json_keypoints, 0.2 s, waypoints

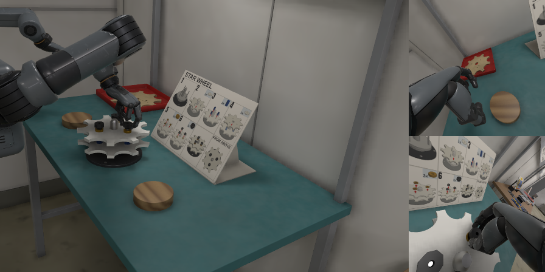R 494 -67 998, -1 -1 -100, 44 -90 1, 24, tips 16 25 124, 25 65 124, 6 66 124, -14 43 56. L 465 340 1068, 4 -13 -99, -97 -25 -1, 21, tips 17 -21 107, 26 -72 109, 6 -44 75, -13 -41 66. Base. Camera -216 -1130 1539, 65 64 -41, 72 -68 9
{"right": {"points": [495.3, -65.1, 1117.5, 484.8, -47.0, 997.4, 504.0, -86.5, 997.8], "thumb": [15.8, 25.3, 123.6], "index": [25.2, 65.0, 124.4], "middle": [5.6, 66.4, 124.4], "ring": [-13.5, 42.5, 56.2]}, "left": {"points": [459.3, 356.5, 1187.1, 444.8, 335.3, 1068.1, 484.3, 345.7, 1068.4], "thumb": [17.1, -20.7, 107.2], "index": [26.3, -72.5, 108.7], "middle": [5.6, -43.6, 74.5], "ring": [-13.2, -40.6, 66.2]}, "base": [0.0, 0.0, 0.000]}

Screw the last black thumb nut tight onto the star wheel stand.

{"right": {"points": [501.6, -70.6, 1117.4, 494.2, -59.0, 997.3, 507.2, -85.7, 997.6], "thumb": [16.8, 34.2, 121.6], "index": [25.1, 61.0, 123.4], "middle": [5.6, 62.4, 123.4], "ring": [-13.4, 42.2, 56.6]}, "left": {"points": [459.5, 356.5, 1187.0, 444.6, 334.9, 1068.0, 485.2, 345.8, 1068.4], "thumb": [17.1, -20.0, 107.4], "index": [26.5, -73.0, 108.7], "middle": [5.6, -44.1, 74.2], "ring": [-13.4, -40.7, 65.6]}, "base": [0.2, 0.0, -0.001]}
